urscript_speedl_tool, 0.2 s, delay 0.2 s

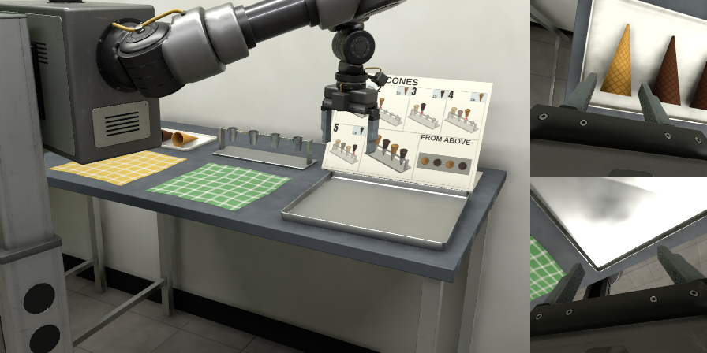R 184 335 1227, 0 100 0, 71 0 -70, 110. L -486 472 1950, 20 92 34, 87 0 -50, 63. Base. Camera 1369, 0 32 95, 100 0 0

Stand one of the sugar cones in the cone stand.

speedl(in_tool([0.000, 0.000, 0.000, 0.00, 0.00, 0.00]), a=5) # right
rq_move(0) # right
speedl(in_tool([-0.002, 0.001, 0.017, 0.00, 0.00, 0.00]), a=5) # left
rq_move(118) # left
set_base([0.000, 0.000, 0.00])
